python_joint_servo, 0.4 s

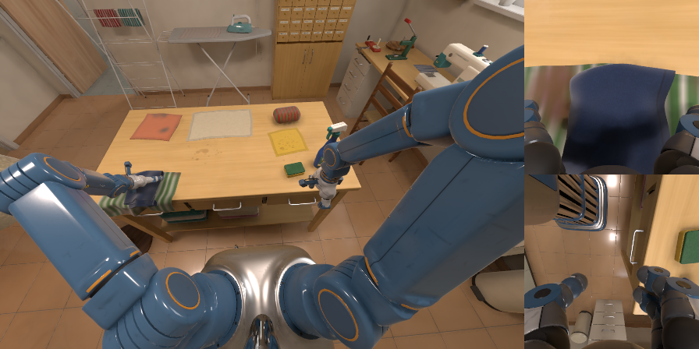R joints -20 17 -30 136 -25 28 13, 328 -231 1052, 0 0 -100, 100 0 0, 56, tips 0 -40 116, 15 39 118, -15 39 118. L joints 38 53 -9 85 103 13 -49, 532 539 903, 59 14 -80, 14 -99 -6, 115, tips 0 92 100, 15 -88 105, -15 -90 103. Torso joints 291. Camera 51 -5 1613, 56 -4 -83, -7 -100 0
right.servo_j([-0.352, 0.292, -0.526, 2.378, -0.430, 0.494, 0.224])
right.gripper.move(0.056)
right.move_thumb(0.000, -0.040, 0.116)
right.move_index(0.015, 0.039, 0.118)
right.move_middle(-0.015, 0.039, 0.118)
left.servo_j([0.671, 0.919, -0.159, 1.475, 1.796, 0.218, -0.851])
left.gripper.move(0.115)
left.move_thumb(0.000, 0.092, 0.100)
left.move_index(0.015, -0.088, 0.105)
left.move_middle(-0.015, -0.090, 0.103)
torso.move(0.291)

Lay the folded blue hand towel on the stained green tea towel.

right.servo_j([-0.351, 0.292, -0.526, 2.377, -0.430, 0.494, 0.224])
right.move_index(0.015, 0.039, 0.117)
left.servo_j([0.652, 0.970, -0.205, 1.453, 1.932, 0.260, -0.961])
left.move_index(0.015, -0.091, 0.103)
left.move_middle(-0.015, -0.091, 0.103)
